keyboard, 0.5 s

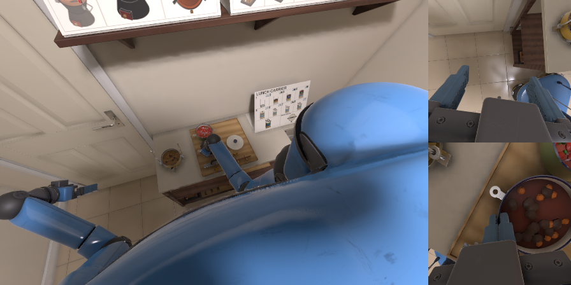R -60 876 425, -25 96 15, 52 0 85, 5. L -575 657 151, -1 90 43, 100 0 2, 94. Base. Camera 935, 0 87 50, 100 0 0

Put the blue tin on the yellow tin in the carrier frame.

R> a6 r35 s5 x5
